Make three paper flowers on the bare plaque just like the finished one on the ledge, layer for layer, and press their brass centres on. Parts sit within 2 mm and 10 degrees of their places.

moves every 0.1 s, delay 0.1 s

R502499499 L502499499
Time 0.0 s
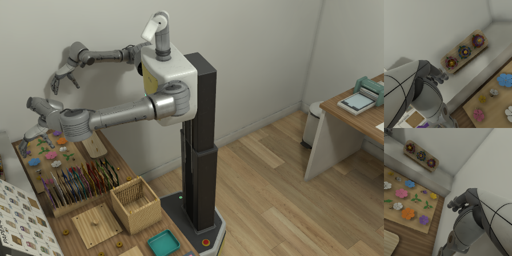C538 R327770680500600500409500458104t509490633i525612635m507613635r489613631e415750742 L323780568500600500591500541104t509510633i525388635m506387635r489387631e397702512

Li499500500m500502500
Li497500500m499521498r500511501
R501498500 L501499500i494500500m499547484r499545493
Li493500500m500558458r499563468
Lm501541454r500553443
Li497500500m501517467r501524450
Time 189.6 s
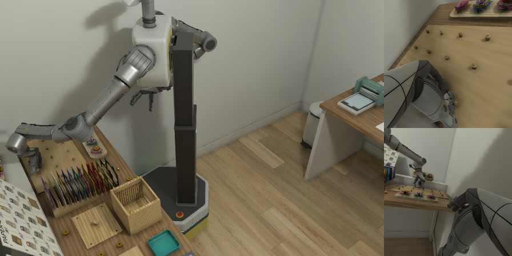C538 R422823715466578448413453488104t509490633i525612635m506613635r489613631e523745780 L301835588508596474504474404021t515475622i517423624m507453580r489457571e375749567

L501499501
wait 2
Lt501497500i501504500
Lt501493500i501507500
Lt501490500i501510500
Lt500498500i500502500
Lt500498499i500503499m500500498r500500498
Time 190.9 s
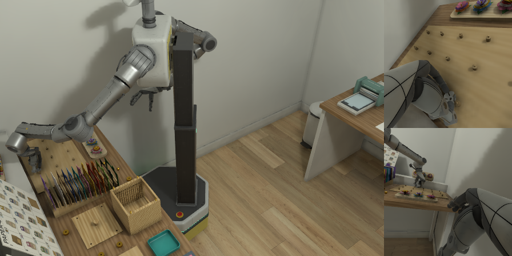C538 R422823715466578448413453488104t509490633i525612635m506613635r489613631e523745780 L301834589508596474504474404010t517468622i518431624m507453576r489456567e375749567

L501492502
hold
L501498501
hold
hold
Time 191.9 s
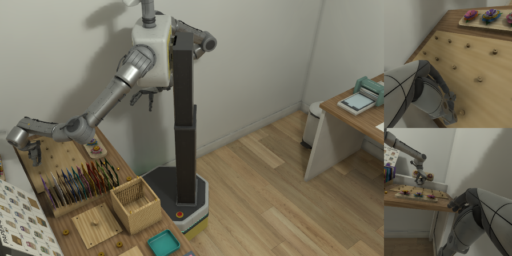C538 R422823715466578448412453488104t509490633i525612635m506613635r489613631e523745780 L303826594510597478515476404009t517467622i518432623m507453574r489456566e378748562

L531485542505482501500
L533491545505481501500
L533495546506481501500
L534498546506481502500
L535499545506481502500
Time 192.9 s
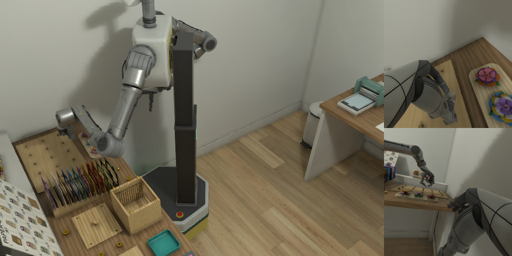C538 R422823715466578448413453488104t509490633i525612635m506613635r489613631e522745780 L335820639512599503572493431009t517467622i518432623m507453574r489456566e409769560

L529502545505481502500
L527504540504483501500
L523508532504485501500
L515512519502490501500
L508513508
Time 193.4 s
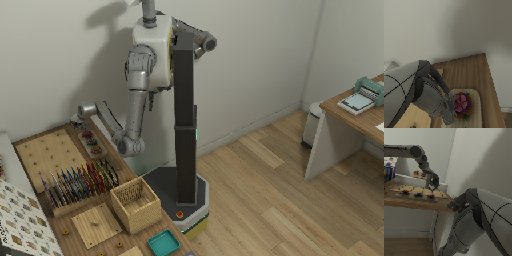C538 R422823715466578448413453488104t509490633i525612635m506613635r489613631e522745780 L347822659507599514589499455009t517467622i518432623m507453574r489456566e427787579

L502508501500499500500
hold
L500501499
hold
hold
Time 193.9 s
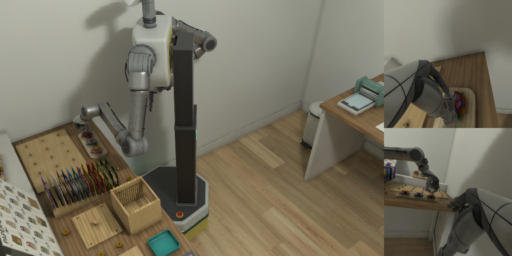C538 R422823715466578448413453488104t509490633i525612635m506613635r489613631e522745780 L348826660507599514590499457009t517468622i518432624m507453574r489456566e431789583

hold
hold
L500500498
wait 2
L500499500
hold
L500501500501500500500
L499503500502501500500
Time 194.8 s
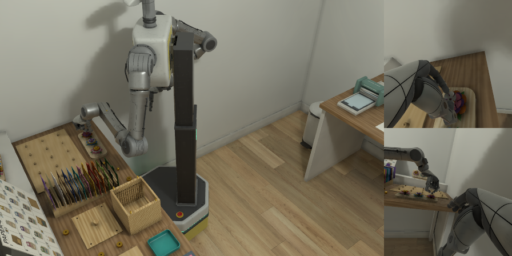C538 R422823715466578448413453488104t509490633i525612635m506613635r489613631e522745780 L348826659507599514590499457009t517468622i518432624m507453574r489456566e431788583

L499505500502501500500
L499506500
L500507500
L500507501
L500505500
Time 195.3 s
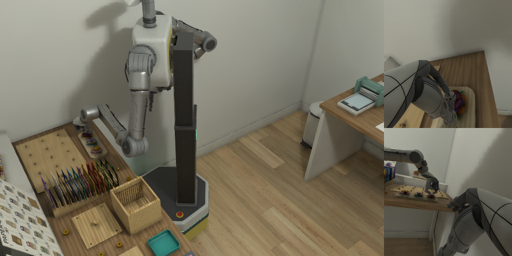C538 R422823715466578448413453488104t509490633i525612635m506613635r489613631e522745780 L348828660507598516590500456009t517468622i518432623m507453574r489456566e431788582

L500502500
hold
hold
Lt500499500i500501500
Lt500499500i500500501
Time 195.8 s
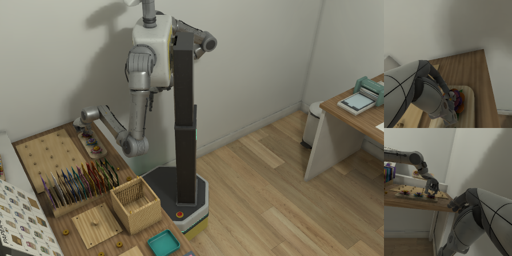C538 R422823715466578448413453488104t509490633i525612635m506613635r489613631e522745780 L348830660507598516590500456009t517468622i518432623m507453574r489456566e431789583

Lt500501500i500499500
hold
Lt500502500i500498499
Lt500502500i500498500
Lt499505500i499494500m500500502r500500502
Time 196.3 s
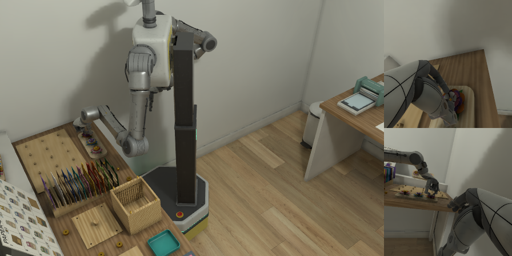C538 R422823715466578448413453488104t509490633i525612635m506613635r489613631e522745780 L348830660507598516590500456011t516469622i518431623m507453574r489456566e431789583

Lm500500504r500501503
Li499496500m500500505r500501504
Lr500501503
L501496500m500500502r500500502
L501491500
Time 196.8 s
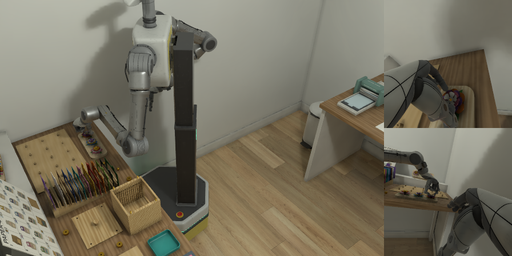C538 R422823715466578448413453488104t509490633i525612635m506613635r489613631e522745780 L348830660507598516590500456019t516474622i517425624m507453579r489457570e431789583

L504489496500497500500m500500501r500500501
L508491489499492499500
L514495481498487499500
L518499473497483500500
L521501465497481500500
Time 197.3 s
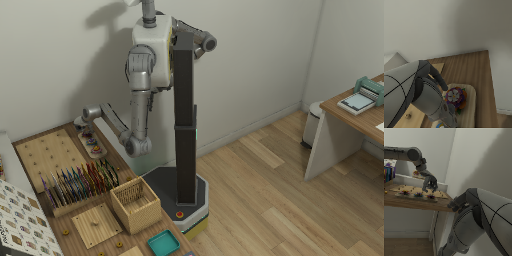C538 R422823715466578448413453488104t509490633i525612635m506613635r489613631e522745780 L351826656507599515594499465019t516474622i517425624m507453580r489457571e437789583

L524503460497480500500
L525503458497480500500
L526503460497480500500
L526502461496480499500e543493505
L525501460496480499500
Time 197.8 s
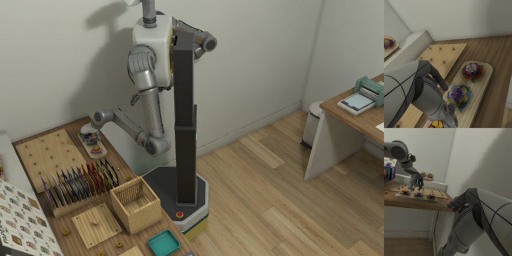C538 R422823715466578448413453488104t509490633i525612635m506613635r489613631e522745780 L362827637502599513600498499019t516474622i517425624m507453580r489457571e461788585

L525500460496481500500
L526501461496481500500
L526501462496480499500
L524502462496480499500
L521503465497481500500
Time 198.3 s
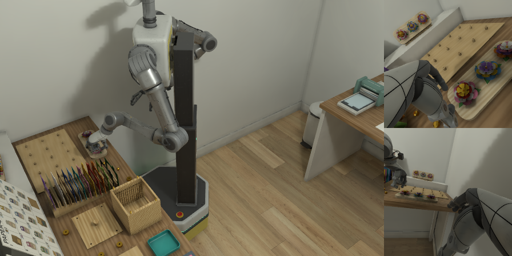C538 R422823715466578448413453488104t509490633i525612635m506613635r489613631e522745780 L375827617499600507594498533019t516474622i517425624m507453580r489457571e481783590

L517505471497482500500e520495516
L512508480497486499500
L505511490498492499500
L500510496
L499506499499499500500
